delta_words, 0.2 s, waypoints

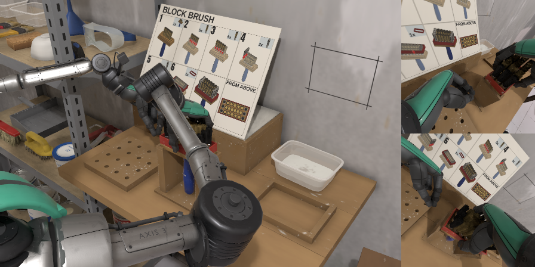R -42 521 810, 1 100 1, 60 -1 80, 55, tips 15 12 124, 21 82 126, 4 82 125, -13 82 122, -28 78 109. L -125 551 900, 21 74 -64, -84 -20 -51, 0, tips 16 -44 124, 24 -51 125, 5 -47 123, -10 -43 56, -22 -42 51. Base. Camera 692, -1 53 85, 100 1 0

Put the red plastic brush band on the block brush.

R down 6 near 1 tipnear 1 close 15t500512499i500493499m501495499r500498500l500500500 L right 0t500490496i498505498m500502499r500500500l501501501 B500500500
